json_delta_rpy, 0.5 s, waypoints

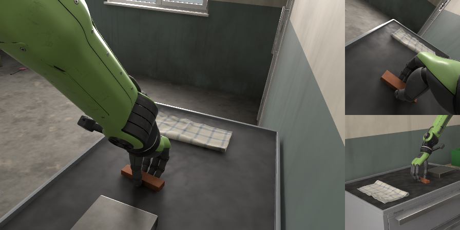R 369 -552 15, 1 7 -100, 100 -3 1, 23, tips 15 26 125, 21 65 125, 4 62 125, -13 60 122. Camera -32 -738 391, 85 28 -46, 35 -93 8

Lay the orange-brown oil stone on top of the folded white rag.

{"arm": {"position": {"x": 0.3, "y": 0.0, "z": 8.1}, "rotation": {"roll": 2.6, "pitch": 0.1, "yaw": 3.0}, "grip": 0.05, "thumb": {"thumb_x": 1.2, "thumb_y": 22.1, "thumb_z": -6.1}, "index": {"index_x": -0.4, "index_y": -13.1, "index_z": -2.3}, "middle": {"middle_x": 0.0, "middle_y": -4.3, "middle_z": -2.1}, "ring": {"ring_x": 0.7, "ring_y": -3.9, "ring_z": -1.1}}}
